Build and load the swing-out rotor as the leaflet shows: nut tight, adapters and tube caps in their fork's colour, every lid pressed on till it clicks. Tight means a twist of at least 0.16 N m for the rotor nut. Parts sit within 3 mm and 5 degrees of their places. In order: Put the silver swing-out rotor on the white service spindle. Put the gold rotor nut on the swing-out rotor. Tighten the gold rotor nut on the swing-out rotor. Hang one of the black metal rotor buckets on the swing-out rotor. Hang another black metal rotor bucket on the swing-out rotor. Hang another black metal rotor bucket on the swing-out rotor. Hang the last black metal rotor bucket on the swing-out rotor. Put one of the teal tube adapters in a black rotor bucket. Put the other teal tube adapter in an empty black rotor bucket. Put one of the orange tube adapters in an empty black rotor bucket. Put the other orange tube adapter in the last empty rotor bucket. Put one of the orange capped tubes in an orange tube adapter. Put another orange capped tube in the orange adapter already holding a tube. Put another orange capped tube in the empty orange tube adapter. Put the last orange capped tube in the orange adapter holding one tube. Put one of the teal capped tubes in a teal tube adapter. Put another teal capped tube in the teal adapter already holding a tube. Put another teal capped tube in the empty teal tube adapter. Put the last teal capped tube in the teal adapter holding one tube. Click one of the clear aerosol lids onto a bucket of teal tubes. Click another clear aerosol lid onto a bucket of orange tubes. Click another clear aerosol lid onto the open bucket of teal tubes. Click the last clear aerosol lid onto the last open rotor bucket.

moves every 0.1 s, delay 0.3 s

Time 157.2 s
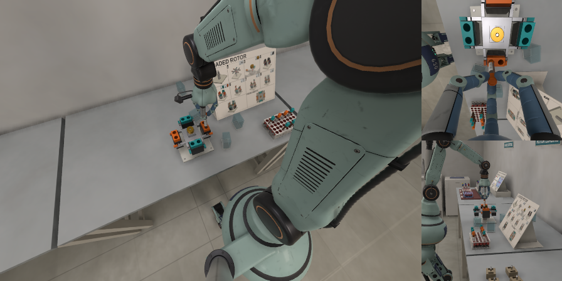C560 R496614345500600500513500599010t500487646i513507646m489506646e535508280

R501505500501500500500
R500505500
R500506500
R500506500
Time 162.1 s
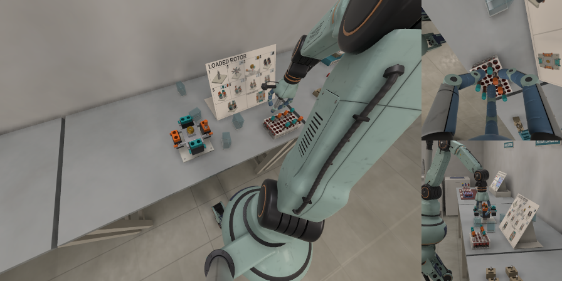C560 R583627366499600502553499585028t500478647i519511647m481511646e556516300

R503510501
hold
hold
R500500500
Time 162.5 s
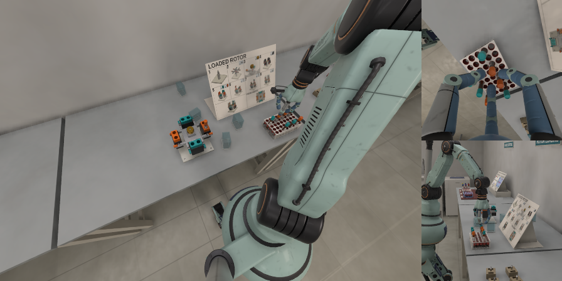C560 R592635368500600500557500582028t500478647i519511647m481511646e561520306

hold
hold
R500505501
R501511501500501500500
R501513501
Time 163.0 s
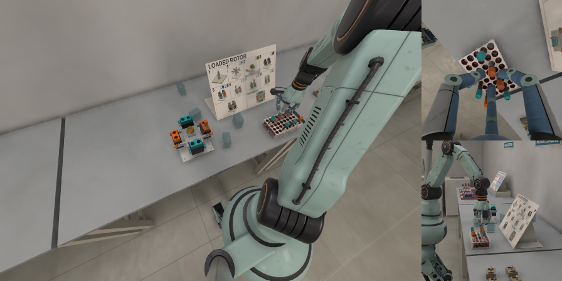C560 R592636368500600500557500582028t500478647i519511647m481511646e561520306

R500512500
R500509500
R500506500
R500503500
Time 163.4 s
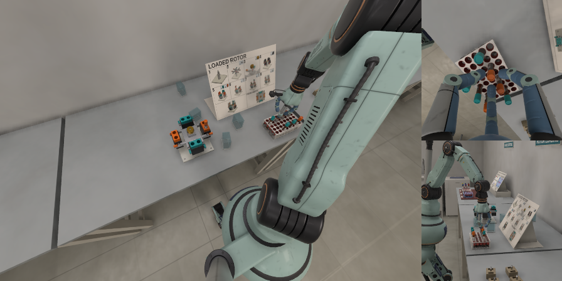C560 R592641368500600500558500582028t500478647i519511647m481511646e562522309

hold
hold
Rt500506500i495497500m505498501
Rm509495501
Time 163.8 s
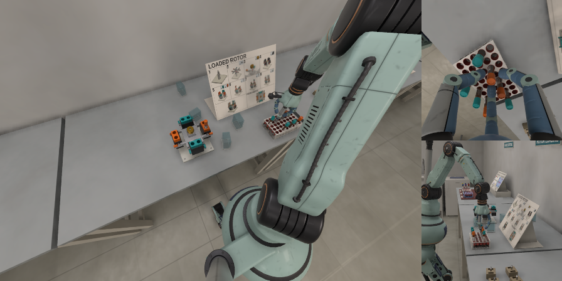C560 R592642368500600500557500582028t500478647i519511647m481511646e562522310

Rt500506500i495497500m505498500
Rt500505499i495497499m505497499
Rt500503499i496498498m505497498
Rt500507497i491495495m510494495
Rt500511494i487492492m515491491
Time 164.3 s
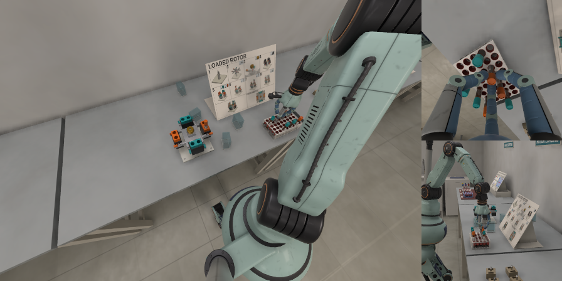C560 R592642368500600500557500582015t500485647i514508647m487508647e562522310

Rt500511494i487492492m515491491
R500498500
R500489500i487493493
R499477500t500511495m515491491
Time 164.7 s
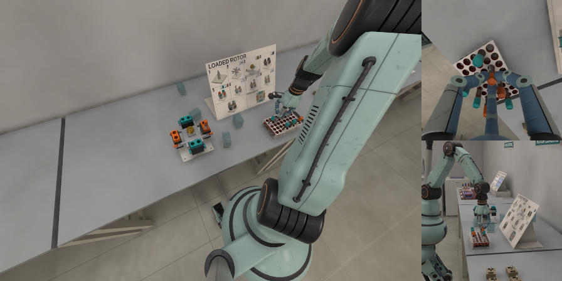C560 R592642368500600500557500582011t500487646i512507646m489507646e562522310

R495464500504500498500t500511494i486492492
R489457501509499496500m515490490
R474459500512498495500t500512494m516490490
R459465498512497495500
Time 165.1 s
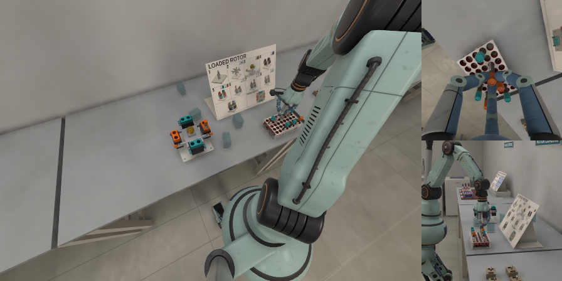C560 R591633368501600503557497582011t500487646i512507646m489507646e559518304

R449473497508496496500
R445479496503495499500
R444483495499495500500
R444485494497495501500
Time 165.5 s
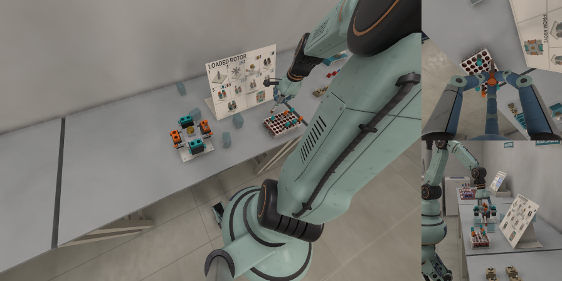C560 R578618369508598518554480582010t500487646i512507646m489507646e551510290

R443487491496495502500
R443488489496496502500
R443490487496496502500
R443491486495496502500
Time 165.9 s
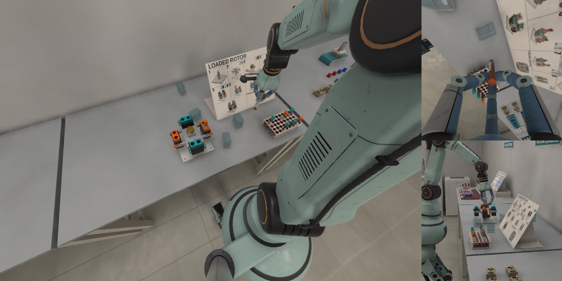C560 R550610366507598518546481587010t500487646i512507646m489507646e543507278

R443492485494497502500
R443494484493498503500
R444496484493498503500
R444499484494497503500
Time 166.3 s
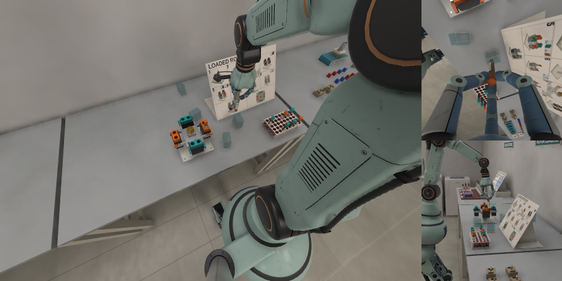C560 R525606360505599512542487590010t500487646i512507646m489507646e540506276

R451503486495497502500
R459507488495498502500m515489490
R473512493496499502500
R486513497
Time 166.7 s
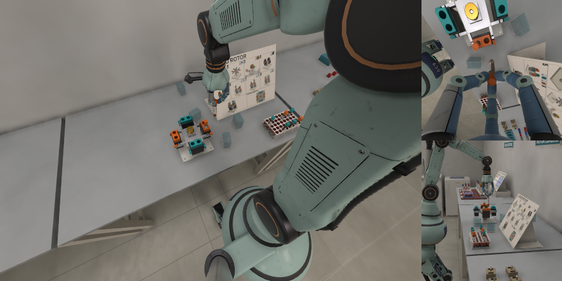C560 R503605354502600505539495592010t500487646i512507646m489507646e538507278

R494509498
hold
hold
hold
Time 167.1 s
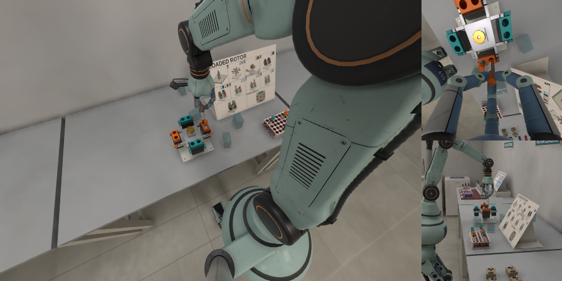C560 R493610350501600501538499592010t500487646i512507646m489506646e533509283

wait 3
R501500501
R502501501
R502502501
hold
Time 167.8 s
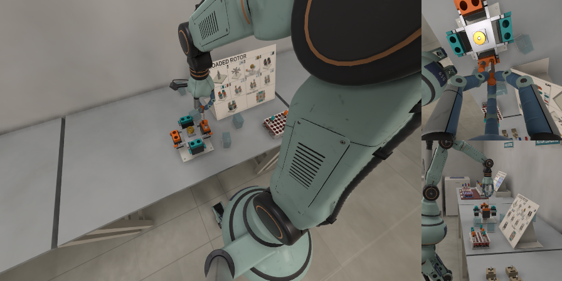C560 R493610351500600501538499592010t500487646i512507646m489506646e533509283

R500502500
R500504500
R500506500
R500506500
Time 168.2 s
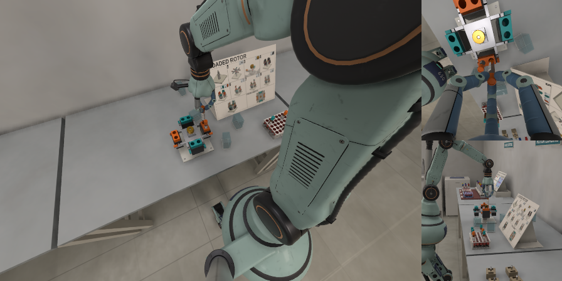C560 R494610351500600501538499592010t500487646i512507646m489506646e533509283

R500506500
R500506500
R500505500
R500505500
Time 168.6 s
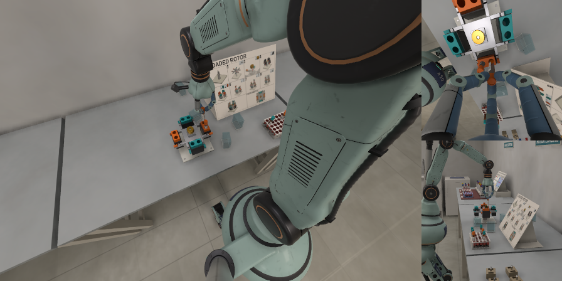C560 R494612351500600501538499592010t500487646i512507646m489506646e533510284

R500506500
R500506500
R500505500
R500505500i487493493m515488490
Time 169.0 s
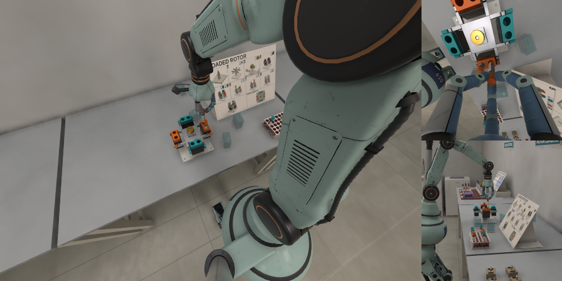C560 R494615351500600501538499592010t500487646i512507646m489506646e532510285

R500506500
R500506500
R500506500
R501506500
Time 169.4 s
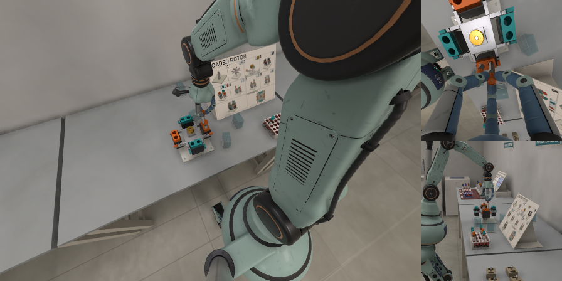C560 R494618351500600501538499592010t500487646i512507646m489506646e531510286

R501505500
R500505500
R499506500
R500506500
